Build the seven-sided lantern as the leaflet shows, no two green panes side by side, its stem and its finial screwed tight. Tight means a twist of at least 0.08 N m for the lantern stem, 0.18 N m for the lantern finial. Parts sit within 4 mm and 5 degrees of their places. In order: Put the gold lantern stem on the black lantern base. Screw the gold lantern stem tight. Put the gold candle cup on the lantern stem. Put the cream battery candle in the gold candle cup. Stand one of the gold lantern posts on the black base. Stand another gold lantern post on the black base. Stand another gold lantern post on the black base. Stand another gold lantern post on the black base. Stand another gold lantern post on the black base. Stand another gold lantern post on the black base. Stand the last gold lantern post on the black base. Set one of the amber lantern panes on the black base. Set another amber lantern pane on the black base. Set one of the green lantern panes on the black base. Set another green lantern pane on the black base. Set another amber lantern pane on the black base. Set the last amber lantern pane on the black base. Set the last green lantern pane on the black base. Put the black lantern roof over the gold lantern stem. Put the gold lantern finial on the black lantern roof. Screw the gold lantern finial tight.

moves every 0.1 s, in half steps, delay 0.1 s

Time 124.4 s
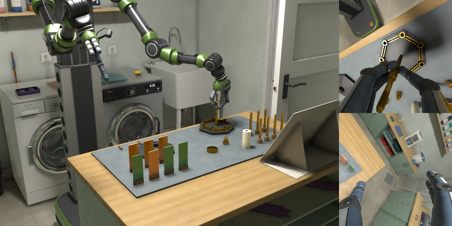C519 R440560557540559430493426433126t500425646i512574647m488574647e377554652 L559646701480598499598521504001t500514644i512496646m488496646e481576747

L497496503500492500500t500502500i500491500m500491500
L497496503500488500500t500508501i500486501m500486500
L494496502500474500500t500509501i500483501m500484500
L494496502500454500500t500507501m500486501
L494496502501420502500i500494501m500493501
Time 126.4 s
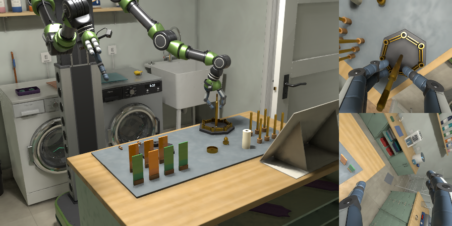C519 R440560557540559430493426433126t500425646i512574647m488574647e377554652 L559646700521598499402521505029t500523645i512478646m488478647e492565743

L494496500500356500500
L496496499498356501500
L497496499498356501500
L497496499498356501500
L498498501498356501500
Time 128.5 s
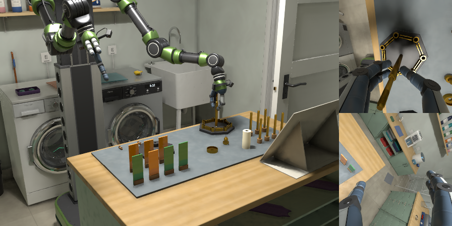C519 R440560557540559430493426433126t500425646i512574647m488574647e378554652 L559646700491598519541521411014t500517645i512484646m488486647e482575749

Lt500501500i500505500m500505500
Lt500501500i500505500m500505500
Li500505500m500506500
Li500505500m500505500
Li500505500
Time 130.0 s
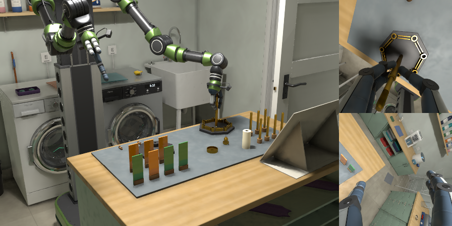C519 R440560557540559430493426433126t500425646i512574647m488574647e377554652 L559646700515598515433521429002t500514644i512493646m488496645e489570746

L497496505501644502500
L497496505500644500500
L498496507500644500500
L498496507502646499500
L500496506502646499500
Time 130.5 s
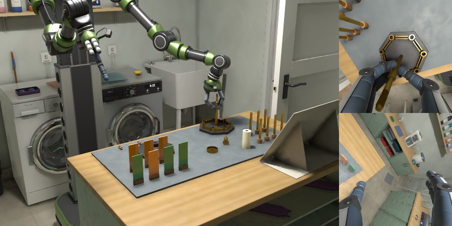C519 R440560557540559430493426433126t500425646i512574647m488574647e377554652 L559646701520598492407522529001t500514644i512494646m488497645e492565743

L499496504502646499500
L499496504502644499500
L501496504502644499500
L501496502502644499500
L501496502501646497500
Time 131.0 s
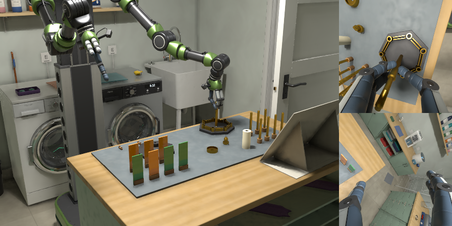C519 R440560557540559430493426433126t500425646i512574647m488574647e378554652 L559646701504598479476522595001t500513644i512494646m488497645e490566742

L500496500501646497500
L500496500501646497500
L500496500501644497500
L499496498501644497500
L497496499499644498500
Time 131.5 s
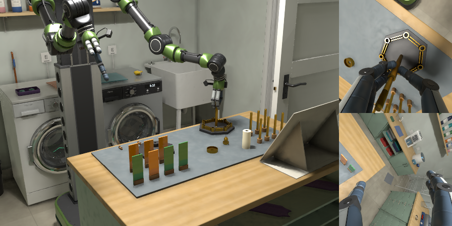C519 R440560557540559430493426433126t500425646i512574647m488574647e378554652 L560646701484598485569522569001t500513644i512494646m488497645e485571744

L497496499499644498500
L497496499499620498500
L498496501499576496500
hold
L498494501499512498500t500494498i500506497m500502499
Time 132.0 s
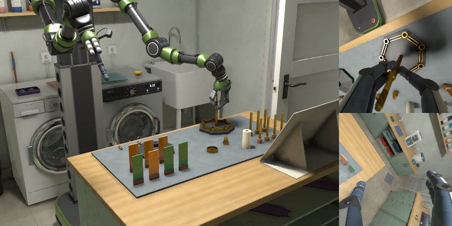C519 R440560557540559430493426433126t500425646i512574647m488574647e377554652 L560646700479598499598521506001t500513644i512494646m488497645e481575747

Lt500493498i500505498m500504498
hold
L496496501
hold
R496498501
hold
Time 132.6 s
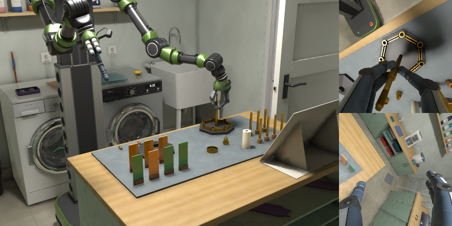C519 R440560557540559430493426433126t500425646i512574647m488574647e377554652 L560646700479598499598521504001t500513644i512493646m488497645e481575747

L494494502
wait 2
Lt500492497i500507497m500505498
Lt500491496i500508496m500506497
Lt500489496i500509496m500507497
Lt500491496i500507497m500506497
L496494501500496500500t500497499i500502499m500502499
L496494501500494500500t500501500i500499500m500499500
L494494502500492500500t500502500i500497500m500497500
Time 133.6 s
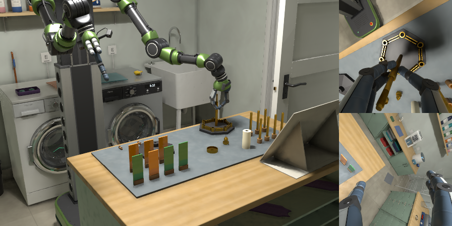C519 R440560557540559430493426433126t500425646i512574647m488574647e378554652 L560646700479598499598521506003t500514645i512493646m488496646e481575747

L494496502500488500500t500503500i500496500m500496500
L495496504500474500500t500504500i500495500m500495500
L497498505500454500500t500511500i500487500m500483500
L497498505500420500500m500484501
L497498503500390500500t500505501m500488501
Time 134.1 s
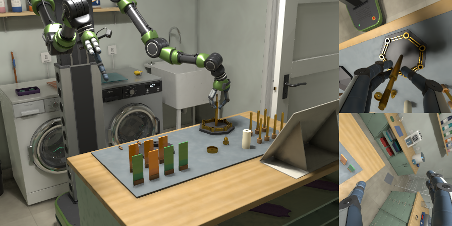C519 R440560557540559430493426433126t500425646i512574647m488574647e378554652 L559646701480598492591521536028t500526645i512480646m488481646e482575746

L497496503500370500500t500498501m500495501
L497496505502360499500
L497498505502358499500
L497496505502356499500
L496496506502356499500
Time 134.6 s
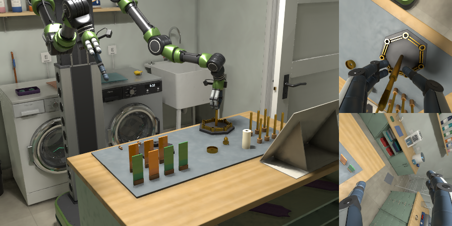C519 R440560557540559430493426433126t500425646i512574647m488574647e378554652 L559646700493598479530522593028t500523646i512478646m488478647e486570743

L494496506502356499500
L493496504501356502500
L493496504501356502500
L494496502501356502500
L492496502501356502500
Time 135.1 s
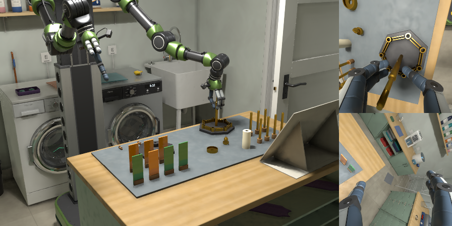C519 R440560557540559430493426433126t500425646i512574647m488574647e378554652 L559646701514598483437522574028t500523646i512478646m488478647e491565742

L494498502501356502500
L494496502501356502500
L494496502501356502500
L496496499500356500500
L496498499498356501500
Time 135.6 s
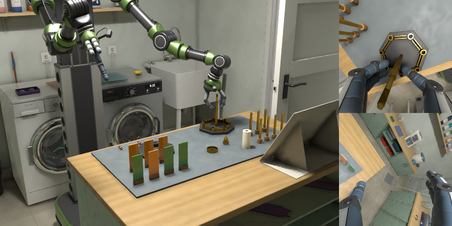C519 R440560557540559430493426433126t500425646i512574647m488574647e378554652 L559646701521598506405521476028t500523646i512478646m488478647e491566744

L496498499498356501500
L496496501498356501500
L496498501498356501500
L497498499498356501500
L497498499498356501500
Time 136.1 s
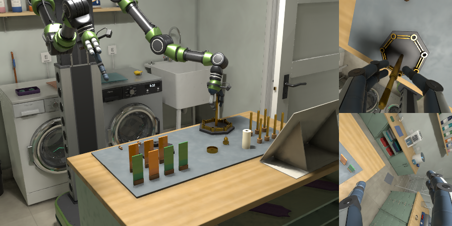C519 R440560557540559430493426433126t500425646i512574647m488574647e378554652 L559646701506598520471521407028t500523646i512478646m488478647e487572748

L497498499500356500500
L499498496499364498500
L499498496497402499500
hold
L496496499499480498500
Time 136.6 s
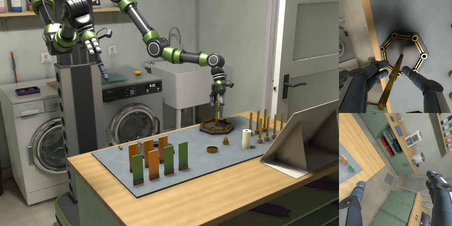C519 R440560557540559430493426433126t500425646i512574647m488574647e378554652 L559646700491598519539521410028t500523646i512478646m488478647e483575749

L496498501
hold
L496498501500500500500
hold
Lt500494500i500504501m500505500
hold
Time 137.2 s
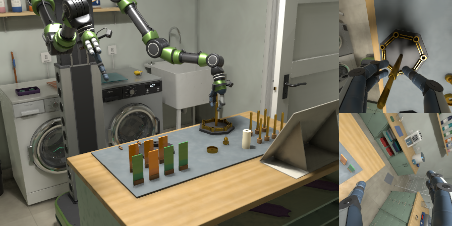C519 R440560557540559430493426433126t500425646i512574647m488574647e378554652 L559646700491598519541521411023t500520646i512479647m488480647e482576749

Lt500494500i500504500m500505500
Lt500494500i500506500m500505500
Lt500494500i500506500m500505500
Lt500499500i500505500m500505500
Li500506500m500505500
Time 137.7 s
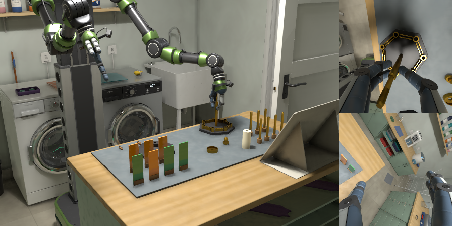C519 R440560557540559430493426433126t500425646i512574647m488574647e378554652 L559646700491598519541521411011t500515646i512487647m488487647e482576749

Li500506500m500505500
Li500506500m500505500
Li500506500m500506500
L499498503500512500500t500497499i500502499m500501500
L497498503500534500500t500492497i500505497m500503498
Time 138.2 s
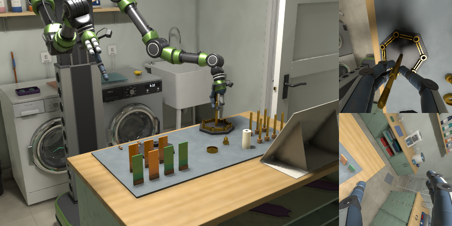C519 R440560557540559430493426433126t500425646i512574647m488574647e378554652 L559646700491598519540521411007t500516646i512491648m488493647e482575749

L497498503500568500500t500487494i500508495m500506496
L495498504500602500500t500484493i500511495m500508496
L493498504500626500500
L493496504498638501500i500511495m500504498
L496496506498642501500m500502499
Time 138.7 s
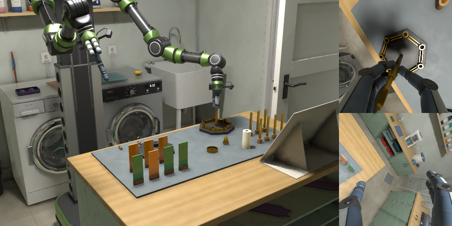C519 R440560557540559430493426433126t500425646i512574647m488574647e377554652 L559646700505598521476522405001t500513645i512492646m488499644e485573748

L496494506498644501500t500487495i500512495
L496494506498646501500
L497494505501646502500
L497494505501646502500
L498494507501644502500
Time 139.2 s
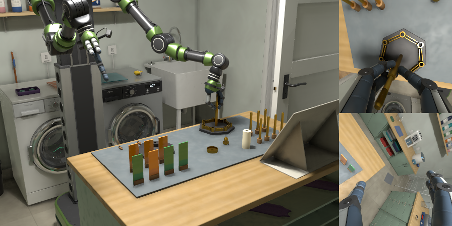C519 R440560557540559430493426433126t500425646i512574647m488574647e378554652 L559646701521598504404521481000t500513645i512492647m488499644e490567745

L499494504501644502500
L499494504500646500500
L501494502502646499500
L501494502502646499500
L501494502502646499500
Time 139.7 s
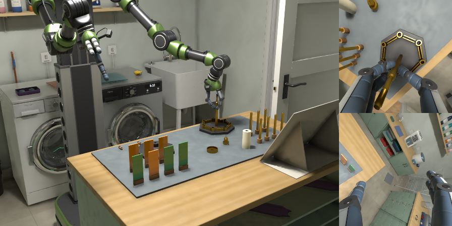C519 R440560557540559430493426433126t500425646i512574647m488574647e378554652 L559646701516598485426522564000t500512645i512492647m488499644e492564742

L501494502502646499500
L500494500502646499500
L499494498501646497500
L497494499501646497500
L497494497501646497500
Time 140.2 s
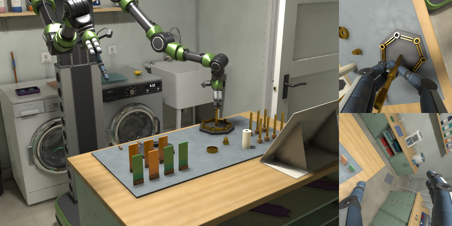C519 R440560557540559430493426433126t500425646i512574647m488574647e378554652 L560646701496598479515522596000t500512645i512492647m488499643e488568742

L497494497501646497500
L495494497499646498500
L495494497499646498500i500513494m500500501
L493494498499646496500
L494494500499622496500
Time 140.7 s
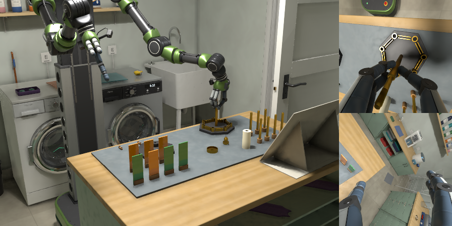C519 R440560557539559430493426433126t500425646i512574647m488574647e377554652 L560646700479598494593522528000t500513645i512493646m488500644e483574745

L494494500499578496500
hold
hold
hold
hold
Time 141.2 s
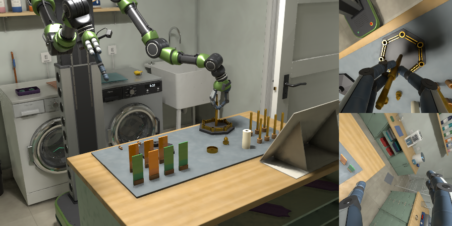C519 R440560557539559430493426433126t500425646i512574647m488574647e377554652 L560646700479598499598521504000t500513645i512493646m488499644e481575747

L494494502500498500500t500490496i500509496
L492494502500494500500t500497499i500503499
L493494504500492500500t500501500i500499500m500499500
L495496504500488500500t500502500i500498500m500498500
L495496504500474500500t500503499i500496499m500496500
L495496504500454500500t500503500i500495500m500494501
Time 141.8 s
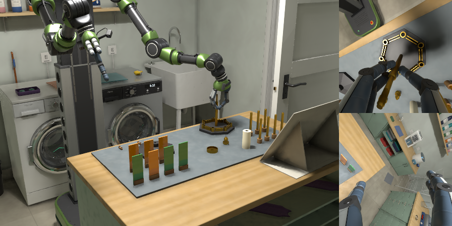C519 R440560557540559430493426433126t500425646i512574647m488574647e377554652 L559646700479598498597521511004t500516645i512490646m488499644e481575747

L496496506500420500500t500511500i500486500m500479502
L496496506500388500500i500489500m500475502
L497496505500368500500t500505500m500479502
L497494505502360499500t500499500m500493501
L497496505502358499500m500501501
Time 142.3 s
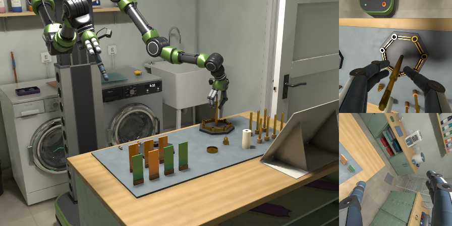C519 R440560557540559430493426433126t500425646i512574647m488574647e378554652 L559646701486598484565522573031t500525645i512478646m488475646e484572744

L497496503502356499500
L495496504502356499500
L495496504503356501500
L493496504501356502500
L495496504501356502500
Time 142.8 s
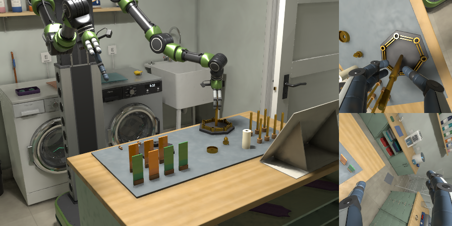C519 R440560557540559430493426433126t500425646i512574647m488574647e378554652 L559646700506598479472522593028t500523645i512478646m488478647e489566741

L494496502501356502500
L494496502501356502500
L494496502501356502500
L494496502501356502500
L496496501501356502500
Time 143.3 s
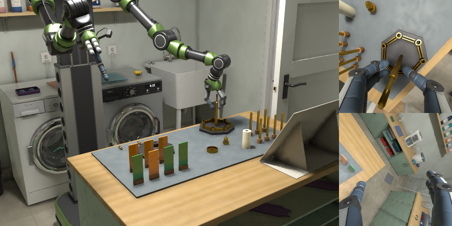C519 R440560557540559430493426433126t500425646i512574647m488574647e378554652 L559646700520598492409521535028t500523645i512478646m488478647e492564742

L496496499501356502500
L496496499500356500500
L496496499498356501500
L496498501498356501500
L496498501498356501500
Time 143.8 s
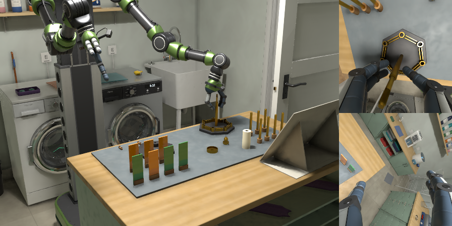C519 R440560557540559430493426433126t500425646i512574647m488574647e378554652 L559645700517598513422521441028t500523645i512478646m488478647e489569746

L496498501498356501500
L496498501500356500500
L498496501499356498500
L497496499499364498500
L497496499497402499500
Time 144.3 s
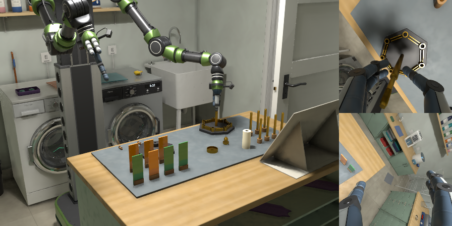C519 R440560557540559430493426433126t500425646i512574647m488574647e378554652 L559645701495598521519522404028t500523645i512478646m488478647e483575749

L497498499497446499500
L497498499
hold
hold
hold
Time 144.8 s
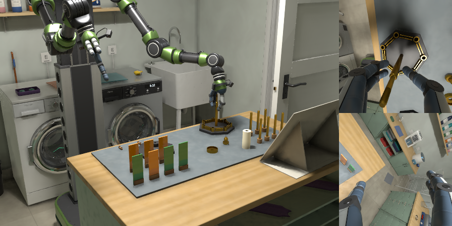C519 R440560557540559430493426433126t500425646i512574647m488574647e378554652 L559645700491598519541521411028t500523645i512478646m488478647e482576749

Lt500495500i500504500m500505500
hold
Lt500495500i500504500m500506500
Lt500495500i500504500m500506500
Lt500495500i500504500m500506500
Lt500495500i500504500m500506500
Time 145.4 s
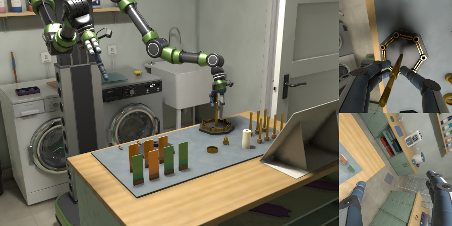C519 R440560557540559430493426433126t500425646i512574647m488574647e378554652 L559645700491598519541521411016t500517646i512483646m488485647e482576749

Lt500501500i500504501m500506500
Lt500501500i500504501m500506500
Li500505500m500506500
Li500506500m500505500
Li500506500
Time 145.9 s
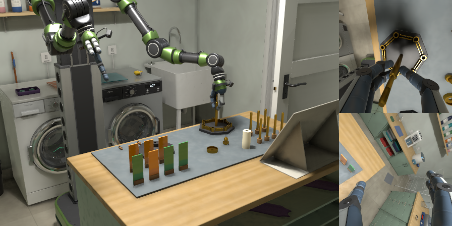C519 R440560557540559430493426433126t500425646i512574647m488574647e378554652 L559645700491598519541521411008t500517646i512490647m488494647e482576749

Li500506500
L497498503500512500500t500494498i500503498m500504498
L496498501500534500500t500488495i500506496m500508496
L494498502500566500500t500484493i500509494m500510494
L495498504500600500500t500486494m500508496
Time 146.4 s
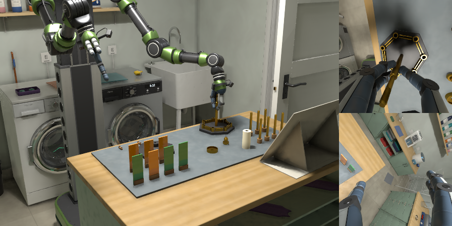C519 R440560557540559430493426433126t500425646i512574647m488574647e378554652 L559646700493598520532521407002t500515645i512493646m488498646e483575749

L495496504500626500500i500509496
L496496506500638500500i500510496m500504499
L496496506498644501500
L496496508498644501500
L496496508499646503500
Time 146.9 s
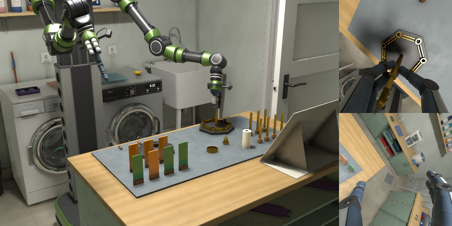C519 R439560557540559430493426433126t500425646i512574647m488574647e377554652 L559646701512598518449522417000t500514645i512493646m488500645e487571747

L496496506501646502500
L496496506501646502500
L497496505501644502500
L498496507501644502500
L499496504503644501500
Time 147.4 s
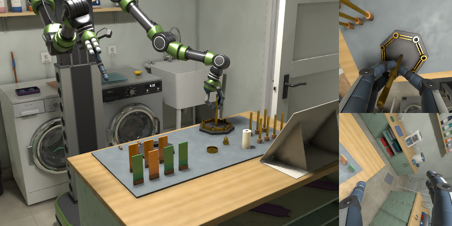C519 R440560557540559430493426433126t500425646i512574647m488574647e378554652 L559646701521598497403521510000t500514644i512493646m488501645e492565744

L499496504502646499500
L499496504502646499500
L501496504502646499500
L501496502502644499500
L501496502502644499500i500511495m500502499
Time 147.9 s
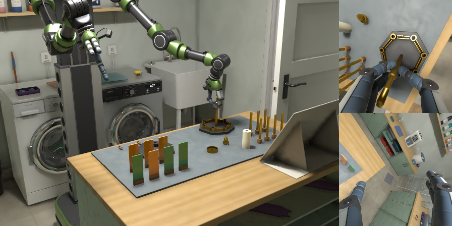C519 R440560557540559430493426433126t500425646i512574647m488574647e378554652 L559646701511598481449522583000t500513644i512493646m488501645e491565741

L500496500502644499500
L500496500501646497500
L500496500501646497500
L497496499499646498500
L497496499499646498500i500510495m500505497
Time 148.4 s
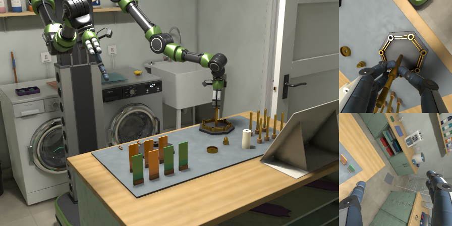C519 R440560557540559430493426433126t500425646i512574647m488574647e378554652 L560646701487598482553522582000t500513644i512493646m488502644e486570743

L497496497499646496500
L495496497499646496500
L495496497499620496500
L494496500499576496500
L494496500
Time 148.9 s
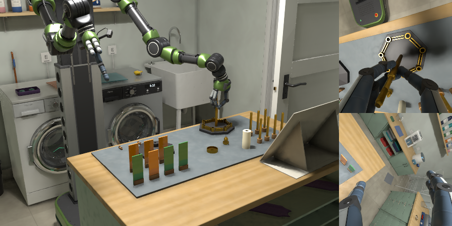C519 R440560557539559430493426433126t500425646i512574647m488574647e377554652 L560646700479598498597521514000t500512644i512492646m488506642e482575746

L494496500497512499500
hold
hold
hold
Lt500492497i500508496
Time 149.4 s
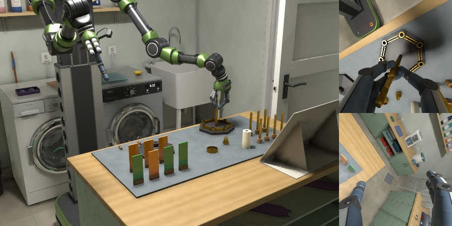C519 R440560557540559430493426433126t500425646i512574647m488574647e377554652 L560646700479598500598521504000t500514644i512490647m488506642e481575747

Lt500497499i500503499
Lt500501500i500499500m500499500
Lt500502500i500498500m500498500
Lt500503500i500497500m500496500
L494496502t500504500i500496500m500494501
Lt500510501i500487500m500474504
Lt500508501i500489499m500471504
Lt500504501i500493500m500470504
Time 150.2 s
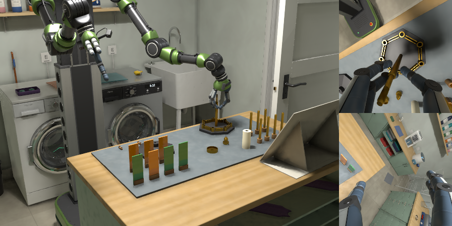C519 R440560557540559430493426433126t500425646i512574647m488574647e377554652 L560646700479598500598521504021t500522645i512480647m488488644e481575747

Lm500485502
Lm500498501
Lm500504501
L496496501
L496494501
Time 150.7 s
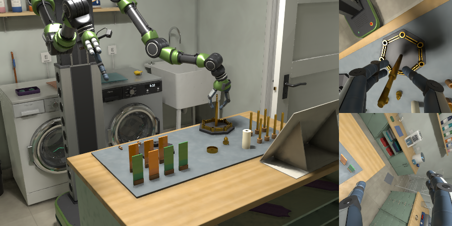C519 R440560557540559430493426433126t500425646i512574647m488574647e378554652 L560646700479598499598521504028t500523645i512478647m488477647e481575747

L497488503
L499464503
L499438503
L499414503
L498400501
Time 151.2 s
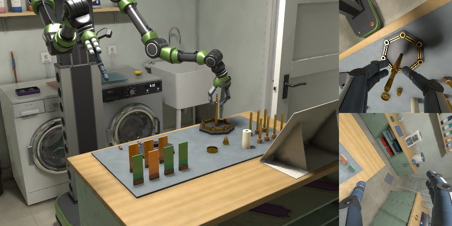C519 R440560557540559430493426433126t500425646i512574647m488574647e378554652 L560636701479598499598521505028t500523645i512478647m488478647e481576747

L494394502497500499500
L492392502
L492396502
L496404499501500502500
L497432499
